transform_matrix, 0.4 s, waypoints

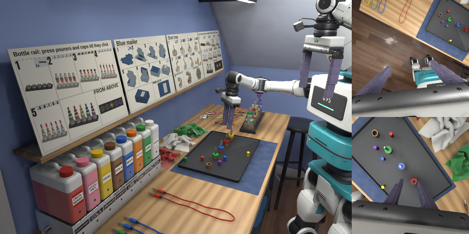R 452 -326 1019, 8 1 -100, 15 -99 0, 46. L 331 173 1337, 0 0 -100, 0 -100 0, 128. Base. Camera 886 967 1548, -11 -93 -34, -99 12 0
right matrix: 0.986 0.146 0.076 0.452 0.145 -0.989 0.012 -0.326 0.077 -0.001 -0.997 1.019; gripper: 0.046
left matrix: 1.000 0.001 0.001 0.331 0.001 -1.000 -0.001 0.173 0.001 0.001 -1.000 1.337; gripper: 0.128
base: 0.000 0.000 0.000

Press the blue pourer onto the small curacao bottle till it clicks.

right matrix: 0.951 0.299 0.083 0.491 0.298 -0.954 0.028 -0.276 0.088 -0.002 -0.996 0.965
left matrix: 1.000 0.001 0.000 0.331 0.001 -1.000 -0.001 0.173 0.000 0.001 -1.000 1.337
